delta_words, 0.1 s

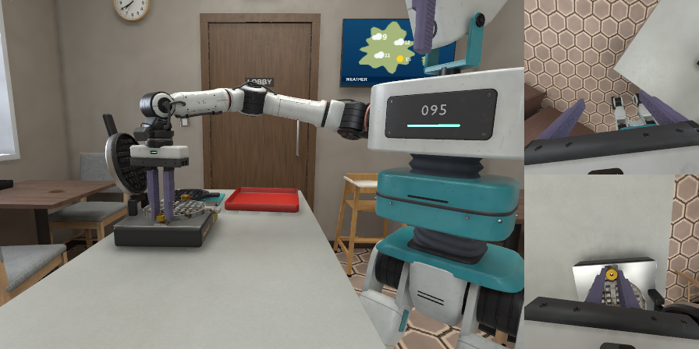R -245 205 690, 0 100 0, -97 0 23, 25. L 222 -97 282, 0 100 0, -67 0 74, 128. Base. Camera 290, 0 15 99, 100 -1 0

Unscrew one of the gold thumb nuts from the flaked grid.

R right 0 ccw 11 close 25 L right 0 B500500500
